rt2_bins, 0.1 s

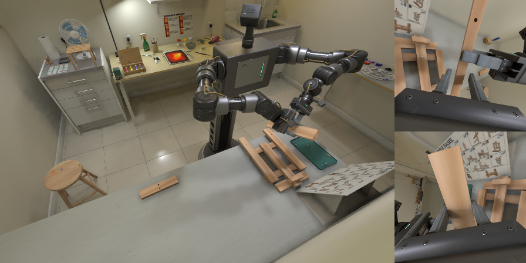R 549 -7 328, 36 71 -61, 35 -71 -61, 50. L 498 20 323, 35 -70 -62, -36 -71 61, 40. Base. Camera 921 -689 975, -64 26 -73, 40 92 -2

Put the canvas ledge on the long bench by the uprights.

0 128 128 128 128 128 128 163 129 126 126 128 128 128 163 128 128 128
